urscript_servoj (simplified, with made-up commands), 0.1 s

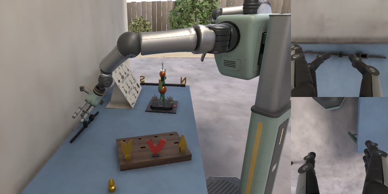R joints 133 62 -130 115 -82 17 97, 459 -371 273, 0 0 -100, 76 65 0, 126, tips 0 -75 145, 23 74 147, 0 74 147, -23 74 147. L joints 93 63 -122 81 -43 -24 -127, 623 590 92, 42 39 -82, 62 -78 -5, 47, tips 0 34 145, 23 -98 133, 0 -31 146, -23 -100 131. Torso joints 724. Base. Camera -440 1050 609, 71 -60 -36, -65 -76 -2
right: servoj([2.3292, 1.0743, -2.2714, 1.9985, -1.4230, 0.2968, 1.6932])
right: rq_move(0)
right: set_thumb([0.000, -0.075, 0.145])
right: set_index([0.023, 0.074, 0.147])
right: set_middle([0.000, 0.074, 0.147])
right: set_ring([-0.023, 0.074, 0.147])
left: servoj([1.6213, 1.1057, -2.1307, 1.4062, -0.7571, -0.4247, -2.2198])
left: rq_move(160)
left: set_thumb([0.000, 0.034, 0.145])
left: set_index([0.023, -0.098, 0.133])
left: set_middle([0.000, -0.031, 0.146])
left: set_ring([-0.023, -0.100, 0.131])
set_torso([0.724])
set_base([0.000, 0.000, 0.0000])

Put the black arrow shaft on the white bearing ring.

right: servoj([2.3307, 1.0752, -2.2709, 1.9994, -1.4244, 0.2975, 1.6932])
left: servoj([1.5755, 1.0756, -2.1353, 1.3376, -0.6997, -0.3963, -2.2356])
left: rq_move(159)
left: set_index([0.023, -0.103, 0.129])
left: set_ring([-0.023, -0.103, 0.129])
set_base([0.000, 0.000, -0.0001])
